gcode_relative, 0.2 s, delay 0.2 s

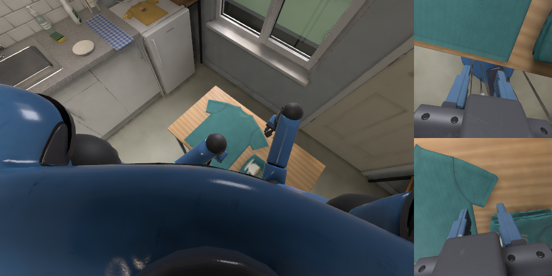R 464 -255 1017, 5 -3 -100, -46 -89 0, 44. L 278 10 1016, 6 -3 -100, -46 -89 -1, 41. Base. Camera 85 12 1745, 36 8 -93, 21 -98 0

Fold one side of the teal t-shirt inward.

T1 G91 G1 X1.1 Y-6.3 Z-0.6 A0.0 B0.1 C-0.8 S40.0
T2 G91 G1 X-10.8 Y-18.8 Z0.2 A0.3 B-0.1 C-1.3 S35.5
